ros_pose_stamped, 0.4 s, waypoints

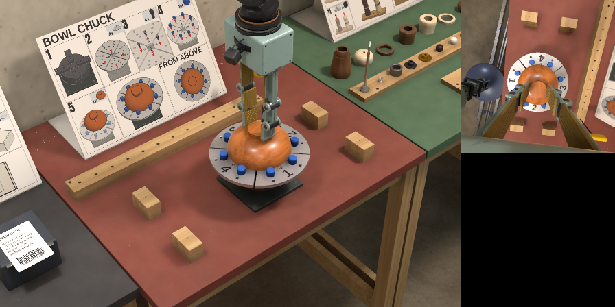R 577 347 177, 0 0 -100, 99 17 0, 48. Camera -531 977 1192, 67 -34 -65, -47 -88 -3
pose: {position: {x: 0.5768, y: 0.3470, z: 0.1774}, orientation: {x: 0.645, y: 0.764, z: 0.000, w: 0.000}}
gripper: {position: 0.0480}

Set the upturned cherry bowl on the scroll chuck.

pose: {position: {x: 0.5764, y: 0.3475, z: 0.1722}, orientation: {x: 0.645, y: 0.764, z: 0.000, w: 0.000}}
gripper: {position: 0.0398}
